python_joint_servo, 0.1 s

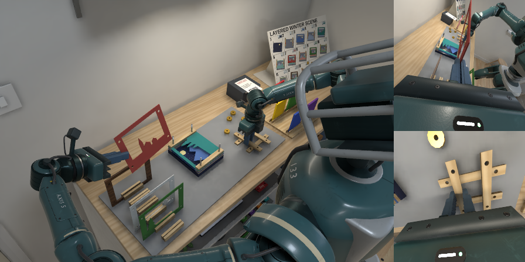R joints 92 59 -112 109 -96 70 -127, 418 -274 830, 0 1 -100, -3 -100 -1, 17. L joints 92 55 -94 68 -19 82 -74, 525 233 1064, -8 -93 -36, -97 -1 23, 1. Torso joints 368. Base. Camera 9 515 1694, 48 -55 -69, -73 -68 3
right.servo_j([1.598, 1.023, -1.951, 1.905, -1.670, 1.227, -2.214])
right.gripper.move(0.017)
left.servo_j([1.603, 0.960, -1.638, 1.180, -0.336, 1.435, -1.300])
left.gripper.move(0.001)
torso.move(0.368)
base.move(0.000, 0.000, 0.000)

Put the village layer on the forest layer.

right.servo_j([1.601, 1.025, -1.950, 1.907, -1.668, 1.231, -2.213])
right.gripper.move(0.000)
left.servo_j([1.602, 0.970, -1.645, 1.268, -0.265, 1.344, -1.188])
left.gripper.move(0.000)
torso.move(0.366)
